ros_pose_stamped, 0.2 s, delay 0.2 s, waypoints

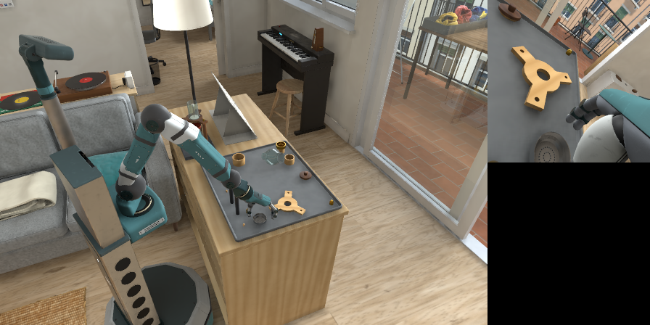R 433 -347 48, 0 0 -100, 71 -70 0, 80, tips 15 -1 124, 21 94 126, 4 95 126. Base. Camera -251 -1056 1094, 51 60 -62, 74 -67 -4
pose: {position: {x: 0.4334, y: -0.3469, z: 0.0482}, orientation: {x: 0.923, y: 0.386, z: 0.000, w: 0.000}}
gripper: {position: 0.0803}
thumb: {thumb_x: 0.0151, thumb_y: -0.0008, thumb_z: 0.1244}
index: {index_x: 0.0213, index_y: 0.0944, index_z: 0.1256}
middle: {middle_x: 0.0040, middle_y: 0.0945, middle_z: 0.1256}
base: {forward: 0.0000, left: 0.0000, turn_left: 0.000}

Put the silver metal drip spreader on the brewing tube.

pose: {position: {x: 0.4334, y: -0.3469, z: 0.0322}, orientation: {x: 0.922, y: 0.386, z: 0.001, w: 0.000}}
gripper: {position: 0.0797}
thumb: {thumb_x: 0.0147, thumb_y: -0.0008, thumb_z: 0.1244}
index: {index_x: 0.0213, index_y: 0.0938, index_z: 0.1255}
middle: {middle_x: 0.0041, middle_y: 0.0947, middle_z: 0.1257}
